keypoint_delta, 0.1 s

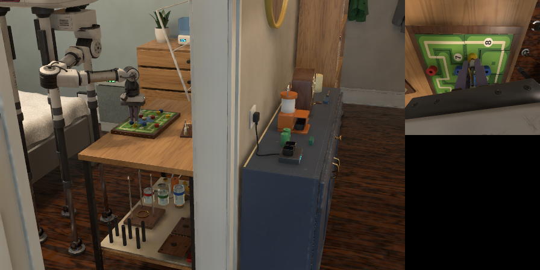R -345 772 2089, 0 100 0, -100 0 10, 11. Base. Camera 820, -1 38 92, 100 1 0

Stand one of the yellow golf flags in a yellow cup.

R500501500496500500505500500
